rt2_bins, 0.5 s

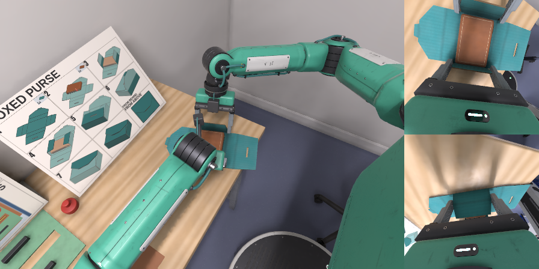R 509 -247 35, -12 34 -93, -94 -35 -1, 90. L 466 -130 33, 14 -38 -91, -94 -35 0, 90. Base. Camera 275 134 645, 34 -46 -82, -85 -52 -6

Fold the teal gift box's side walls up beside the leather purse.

0 129 125 128 128 128 128 50 125 136 127 128 128 128 50 128 128 128
